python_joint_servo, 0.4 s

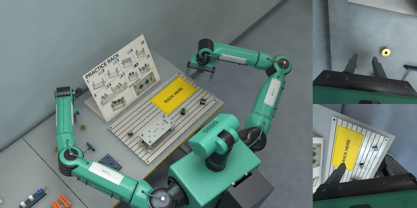R joints 117 61 -98 110 -73 100 -81, 513 -326 194, 1 0 -100, -76 -65 -1, 110. L joints 97 34 -103 61 -80 85 -54, 756 311 39, 0 0 -100, -98 -17 0, 42. Torso joints 542. Base. Camera -268 593 1616, 44 -36 -82, -59 -81 4
right.servo_j([2.045, 1.071, -1.714, 1.928, -1.266, 1.738, -1.405])
right.gripper.move(0.110)
left.servo_j([1.697, 0.586, -1.801, 1.059, -1.399, 1.484, -0.944])
left.gripper.move(0.042)
torso.move(0.542)
base.move(0.000, 0.000, 0.000)

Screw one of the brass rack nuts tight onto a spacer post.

left.servo_j([1.706, 0.608, -1.806, 1.117, -1.399, 1.479, -0.786])
